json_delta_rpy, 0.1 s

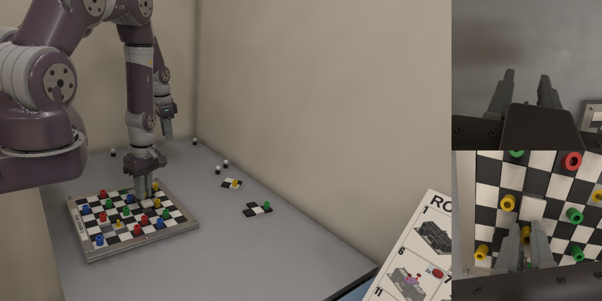R 298 -14 54, -1 0 -100, -92 -38 1, 15. L 497 261 112, 13 -3 -99, -18 -98 0, 34. Base. Camera 26 -783 533, 54 75 -39, 83 -56 7

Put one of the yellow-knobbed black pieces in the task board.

{"right": {"position": {"x": 0.0, "y": 0.1, "z": -1.7}, "grip": 0.00}}
